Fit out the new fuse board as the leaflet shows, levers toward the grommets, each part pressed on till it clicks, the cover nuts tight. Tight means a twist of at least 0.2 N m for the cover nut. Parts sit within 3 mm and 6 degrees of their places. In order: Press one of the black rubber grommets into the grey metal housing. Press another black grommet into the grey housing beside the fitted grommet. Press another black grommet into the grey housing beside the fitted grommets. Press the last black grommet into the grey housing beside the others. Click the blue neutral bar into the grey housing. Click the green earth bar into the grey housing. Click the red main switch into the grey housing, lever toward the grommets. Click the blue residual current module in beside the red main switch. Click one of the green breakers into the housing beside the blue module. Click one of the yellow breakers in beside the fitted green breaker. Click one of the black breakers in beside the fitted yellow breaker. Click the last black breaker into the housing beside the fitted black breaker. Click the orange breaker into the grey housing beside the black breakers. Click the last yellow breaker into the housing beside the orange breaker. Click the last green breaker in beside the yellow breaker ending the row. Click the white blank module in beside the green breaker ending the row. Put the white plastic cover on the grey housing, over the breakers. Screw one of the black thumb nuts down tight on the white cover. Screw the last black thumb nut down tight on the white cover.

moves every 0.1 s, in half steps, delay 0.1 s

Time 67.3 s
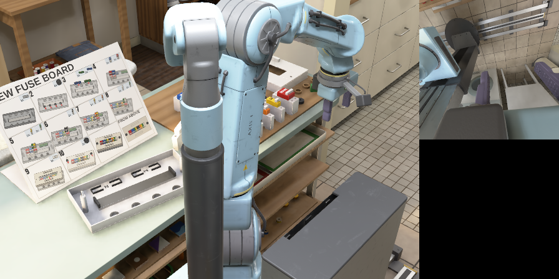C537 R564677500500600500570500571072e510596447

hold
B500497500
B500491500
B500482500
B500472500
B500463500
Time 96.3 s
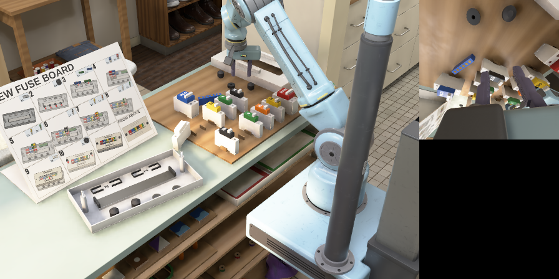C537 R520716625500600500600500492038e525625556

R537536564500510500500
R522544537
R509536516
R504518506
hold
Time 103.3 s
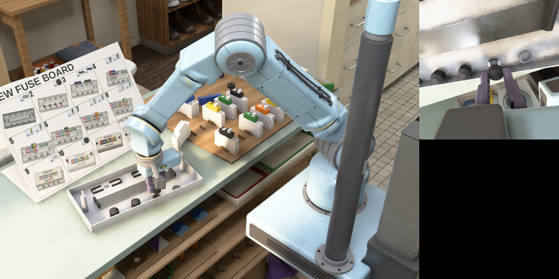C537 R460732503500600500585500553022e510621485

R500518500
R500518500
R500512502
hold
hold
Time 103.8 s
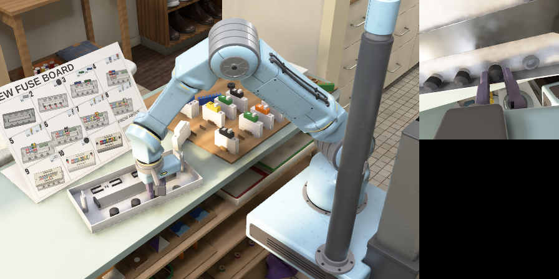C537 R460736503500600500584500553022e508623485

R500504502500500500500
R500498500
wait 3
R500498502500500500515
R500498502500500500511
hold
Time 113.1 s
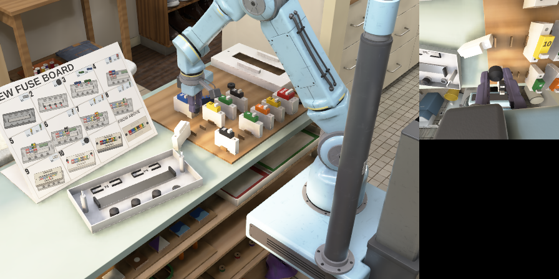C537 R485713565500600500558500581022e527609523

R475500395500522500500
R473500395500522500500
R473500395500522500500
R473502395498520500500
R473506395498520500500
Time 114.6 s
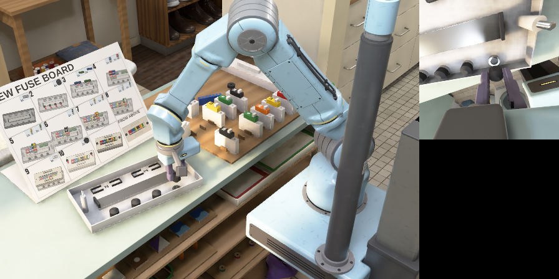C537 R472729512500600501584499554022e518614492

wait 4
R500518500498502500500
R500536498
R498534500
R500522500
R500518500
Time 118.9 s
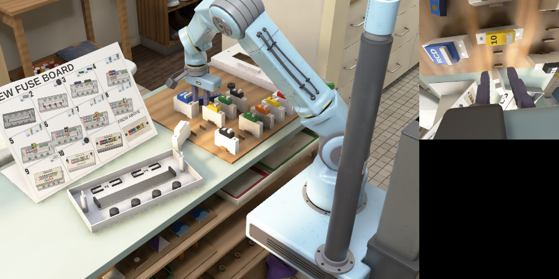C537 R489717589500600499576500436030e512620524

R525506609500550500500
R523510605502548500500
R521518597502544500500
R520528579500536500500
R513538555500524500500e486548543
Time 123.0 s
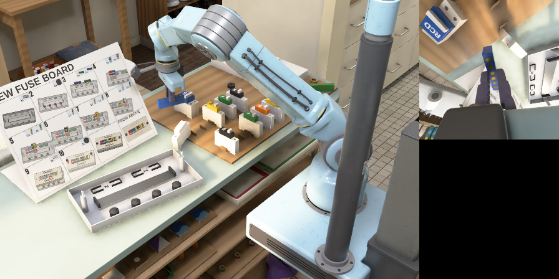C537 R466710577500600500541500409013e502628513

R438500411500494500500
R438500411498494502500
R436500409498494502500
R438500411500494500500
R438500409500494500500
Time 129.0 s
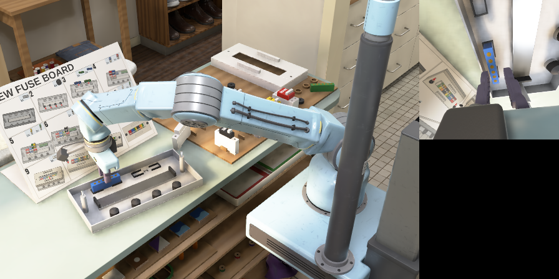C537 R426729519500600500553500416024e490650480

R535426526500502500505
R562452545500506500500
R579472560500508500500
R587486564500508500500
R589494564500508498500
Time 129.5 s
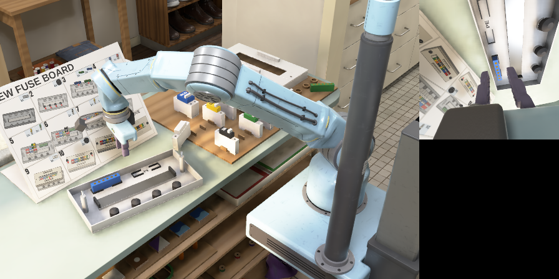C537 R440715530500600500550500413029e498636482

R587498562500508498500
R589500564500510500500
R589500564500510500500e523470527
R589500566500508498500e521474529
R589500564500508498500
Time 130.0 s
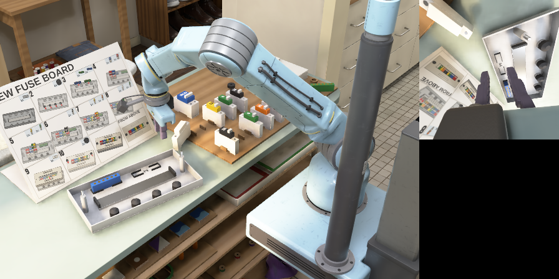C537 R465715547500600500543500410029e506625489

R591498564500508500500
R589498564502508500500
R589500564502508498500
R587500564500508498500
R589500564500508500500
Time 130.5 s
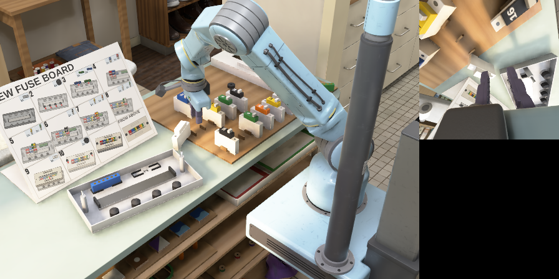C537 R489715564500600500536500407029e512618501

R589500564500508500500
R589500564500510500500
R589500564500510500500
R587498562500508500500
R587500562500508498500e513502559
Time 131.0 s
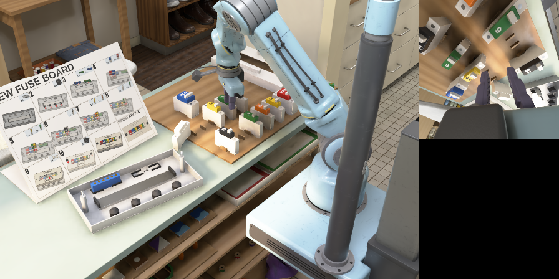C537 R513715582499600500529500404029e518614517

R589500562500508498500e513506561
R591500564500508500500
R591500564500508500500
R587500564500508500500
R587500562500508500500
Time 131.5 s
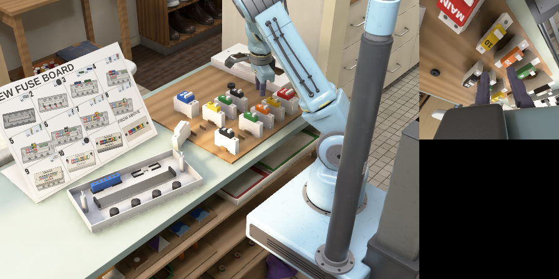C537 R537715599500600500522500402029e523615534

R589500562500508500500
R589502562500508498500
R591502564502508498500
R591500564502508500500
R587500562500508500500
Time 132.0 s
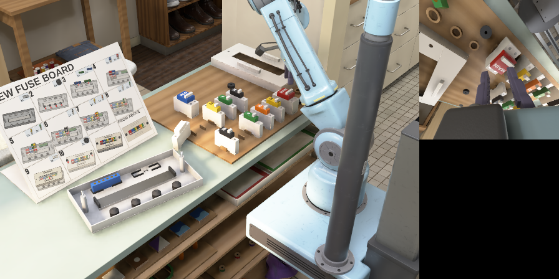C537 R561715617500600500514500401029e532619554

R591504562500508500500
R589508562500508500500
R587514560500508500500e543542570
R577526556500508500500
R558536543
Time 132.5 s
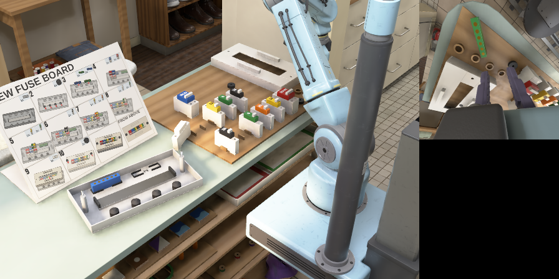C537 R585717633500600499506499400029e544628573

R539544526502504500500
R519538513
hold
hold
hold
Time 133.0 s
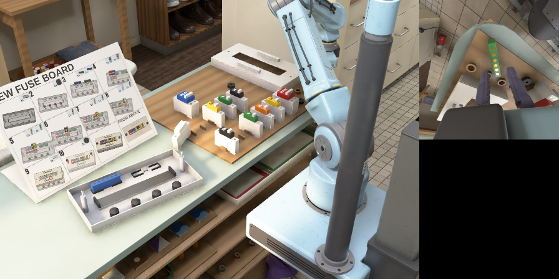C537 R592725639500600500504500400029e550636582

hold
hold
R500522498
R502542496
R502546494
R500536492
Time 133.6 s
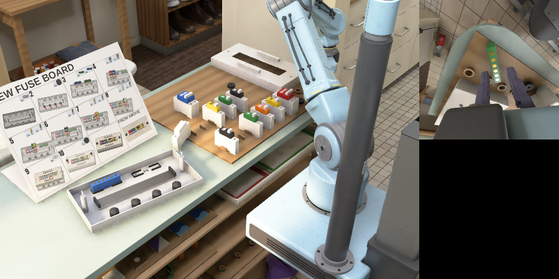C537 R592731638500600500504500400029e550638584

R500518494
hold
R500500500
R500500500500500500471
hold
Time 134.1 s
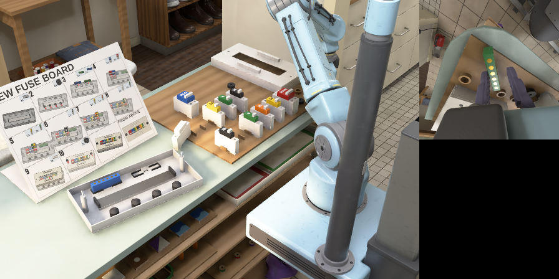C537 R593734637500600500504500400029e550639585

hold
hold
hold
hold
hold
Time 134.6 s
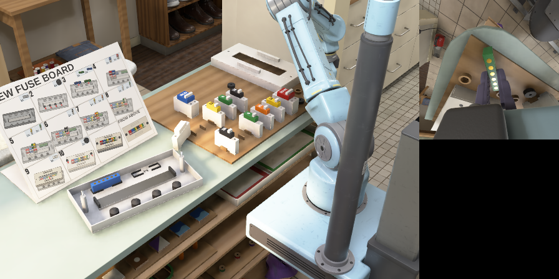C537 R593734637500600500504500400013e550639585

hold
R498474502
R498444500
R494418496
R484410489
R457426470498496500500
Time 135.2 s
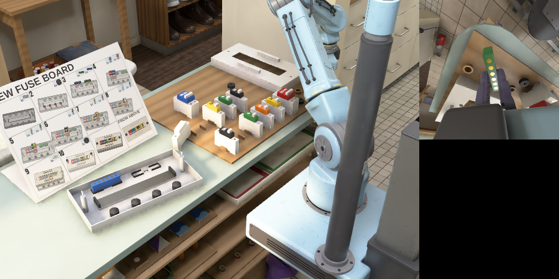C537 R592726637500600500504500400013e549634580

R430450451500492500500
R415472440500490500500e449458430
R413486438500490500500
R413494440498490500500
R411498438498490500500
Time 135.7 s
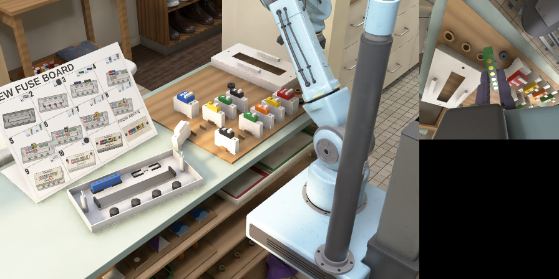C537 R574712624500600500511500401013e539621563

R413500438500492500500
R413500438500492500500
R411498436500490500500
R411498436500490500500
R413500438500490500500
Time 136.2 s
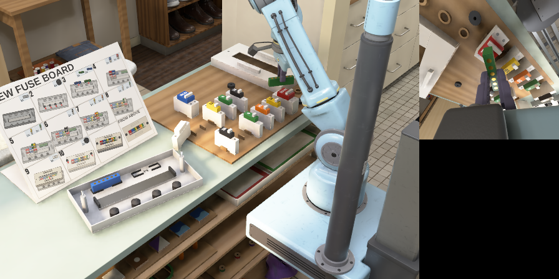C537 R550711607500600500520500402013e530614543

R413500438500490500500
R411498438500490500500e473496433
R411498438498492500500
R411500438498492500500
R413502438500490500500
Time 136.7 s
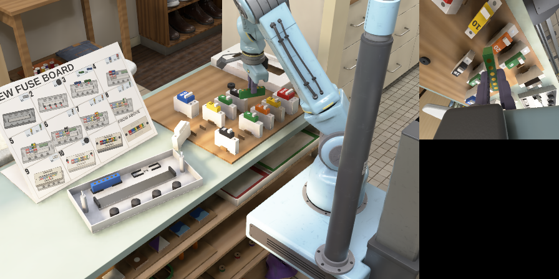C537 R526711590500600500528500404013e523612525

R411500436500490502500
R411500436500490500500
R413500438500490500500
R411500436500490500500
R411500436500490502500
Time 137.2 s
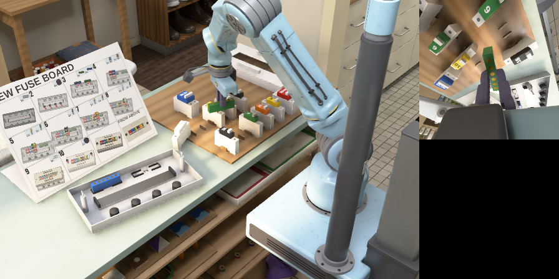C537 R503711573501600500537500407013e518613509

R413500436500490502500
R413500436500490500500
R413500436500490500500
R411502436500490500500
R413502438498490500500e472530461
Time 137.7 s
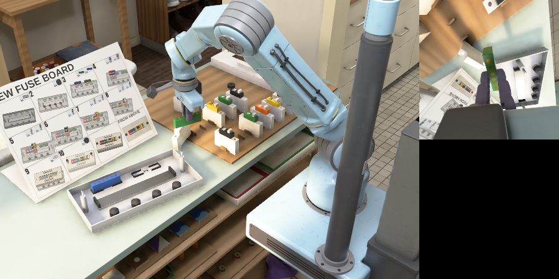C537 R479711555501600501545500411013e513617496

R413506438498490500500
R417512440500492502500
R424524446500492502500
R438538455500492500500
R465552474
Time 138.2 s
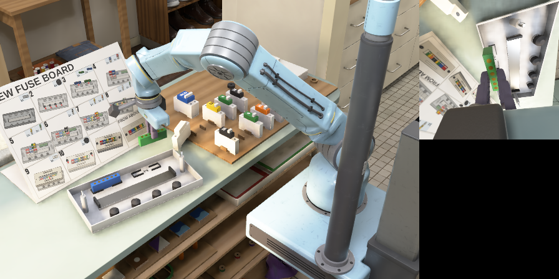C537 R456714538500600500552500415013e505626486

R488562489
R500550500
R500530502
R502514500
hold
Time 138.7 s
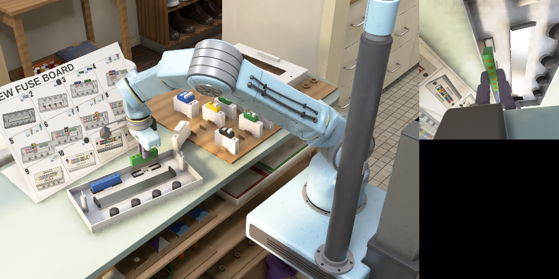C537 R451726535501600500554500416013e499634485

hold
hold
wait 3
R500520500
R502538502500500502500
R502536502
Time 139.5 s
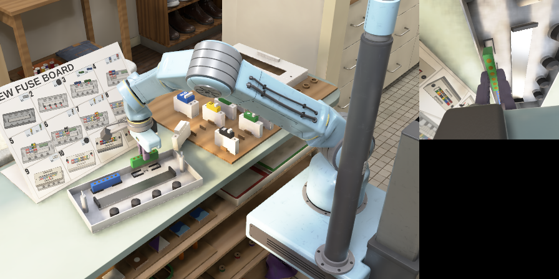C537 R451729535500600500554500416013e498635485

R500520500
R500508498
hold
R500504500498500500500
hold
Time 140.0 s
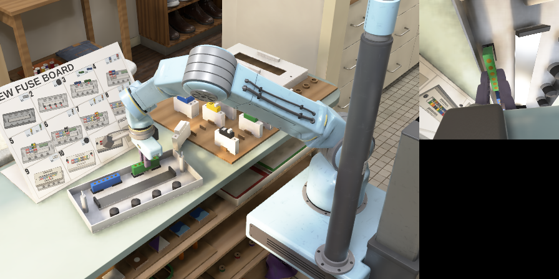C537 R452734535500600501554501416013e496637485

hold
hold
R500504498
hold
R502502498
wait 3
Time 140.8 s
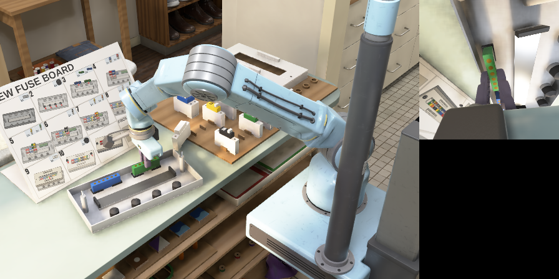C537 R452734535500600500554500416013e496637486

R500500498
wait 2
R500504500
R500508500
R500510500
R500510500
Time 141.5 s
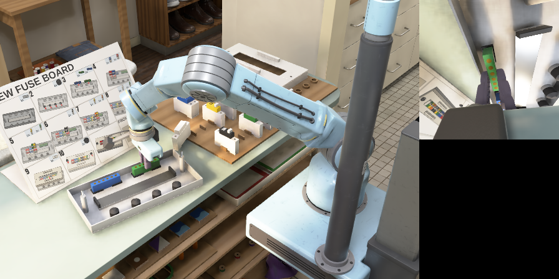C537 R452735535500600500554500416013e496637486

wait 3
R500502500
R498498500
R498496500
hold
hold
R498496500500500500514
R498496500500500500511
hold
hold
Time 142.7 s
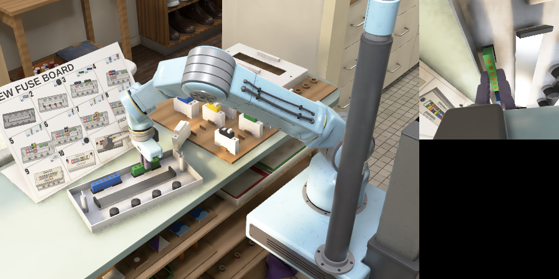C537 R452735535500600500554500416013e496638486

hold
hold
hold
R500500502
R500488502
R500464502
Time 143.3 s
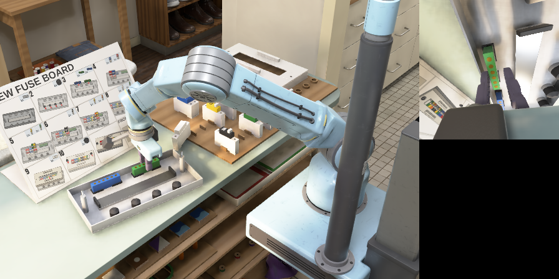C537 R451735535500600500554500416024e496638486

R504438504
R512418509500498502500
R533424526500498500536
R562450547500496500500e537456522
R579474562500494500500
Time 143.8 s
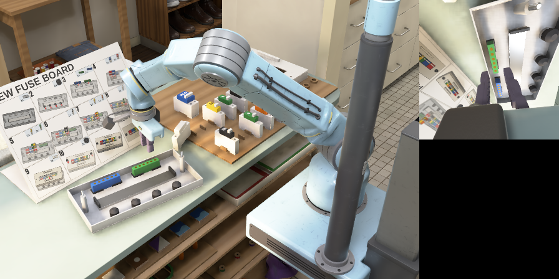C537 R455719538499600500555500416024e503628487

R587488566500494500500
R587494566500494498500
R585498566500494498500
R587500568
R589500568500496500500
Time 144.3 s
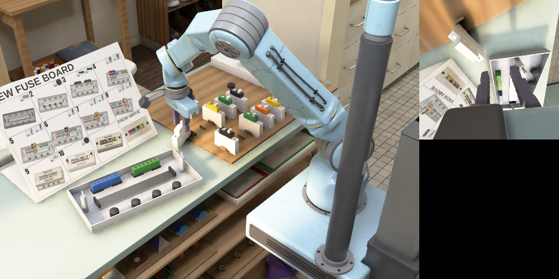C537 R477715555499600499560500420040e512618499

R589500566500494500500
R587500564502494498500
R587500566502494498500
R585498566500494500500
R587500566500494500500e519494555
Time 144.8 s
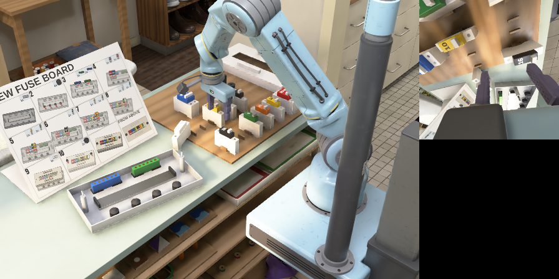C537 R501715573500600500564500423060e520613514

R589500566500494498500
R587500564500494498500
R587500566500496500500
R587500566500496500500
R587500566500494500500
